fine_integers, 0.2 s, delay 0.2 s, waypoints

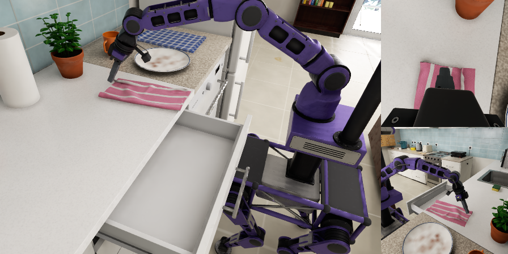R 749 232 960, 44 6 -90, 13 -99 0, 0. Camera 191 965 1462, 24 -74 -63, -93 -35 6
74935,23210,95987,-30253,-1958,-7058,0

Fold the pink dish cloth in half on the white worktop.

75115,20830,96100,-30332,-1974,-6939,2100
